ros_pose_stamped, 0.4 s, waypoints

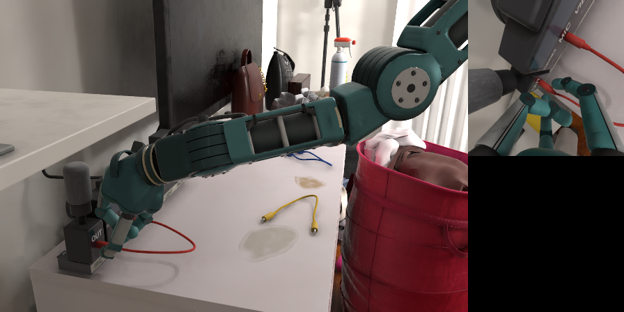R 702 -167 58, 40 -28 -87, -72 50 -49, 30, tips 0 29 106, 18 10 152, -18 10 152. Base. Camera 688 456 405, -28 -90 -33, -96 30 0
pose: {position: {x: 0.7022, y: -0.1671, z: 0.0576}, orientation: {x: -0.450, y: 0.857, z: -0.222, w: 0.117}}
gripper: {position: 0.0302}
thumb: {thumb_x: 0.0000, thumb_y: 0.0293, thumb_z: 0.1056}
index: {index_x: 0.0177, index_y: 0.0102, index_z: 0.1522}
middle: {middle_x: -0.0177, middle_y: 0.0102, middle_z: 0.1519}
base: {forward: 0.0000, left: 0.0000, turn_left: 0.000}

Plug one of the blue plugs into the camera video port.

pose: {position: {x: 0.6951, y: -0.1649, z: 0.0856}, orientation: {x: -0.449, y: 0.857, z: -0.223, w: 0.118}}
gripper: {position: 0.0303}
thumb: {thumb_x: 0.0000, thumb_y: 0.0294, thumb_z: 0.1056}
index: {index_x: 0.0182, index_y: 0.0106, index_z: 0.1518}
middle: {middle_x: -0.0180, middle_y: 0.0107, middle_z: 0.1519}
base: {forward: 0.0002, left: 0.0000, turn_left: -0.001}
